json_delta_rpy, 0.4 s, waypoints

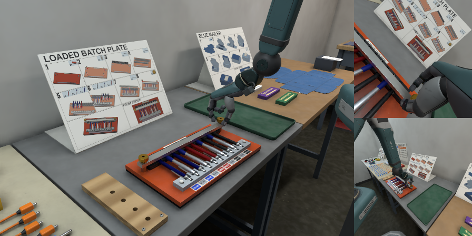R 408 -232 71, 0 0 -100, 81 -58 0, 12, tips 19 29 124, 15 69 125, 7 44 75. Base. Camera 570 596 460, -3 -91 -42, -100 1 5

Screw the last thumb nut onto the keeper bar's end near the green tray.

{"arm": {"position": {"x": -21.4, "y": -12.4, "z": -0.6}, "rotation": {"roll": 0.2, "pitch": 0.2, "yaw": -3.2}, "grip": 0.18, "thumb": {"thumb_x": -3.2, "thumb_y": -4.8, "thumb_z": 1.0}, "index": {"index_x": -0.1, "index_y": 0.3, "index_z": 0.0}, "middle": {"middle_x": 0.0, "middle_y": 0.0, "middle_z": 0.1}}}
